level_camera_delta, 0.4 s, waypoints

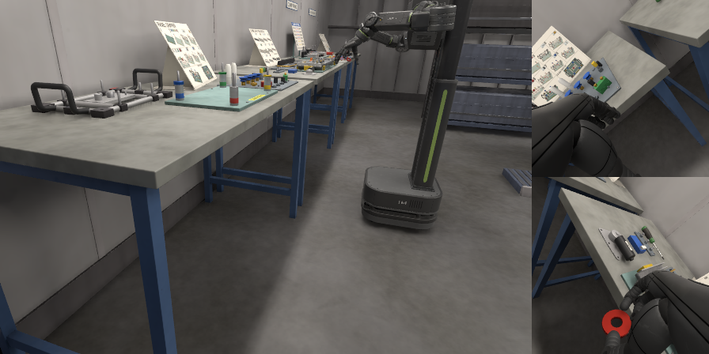R 556 134 2363, 0 100 0, -99 0 -15, 17, tips 14 18 91, 15 58 92, 5 37 59, -8 35 52, -18 34 48. L 397 109 1707, 0 100 0, 96 0 -28, 81, tips 13 10 103, 18 -89 104, 3 -90 105, -11 -90 102, -24 -88 86. Base. Camera 1071, 1 39 92, 100 -3 0

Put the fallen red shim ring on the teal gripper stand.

R500401500500500500497t500501499i500497499m500500500r500500500l500500500 L500401500
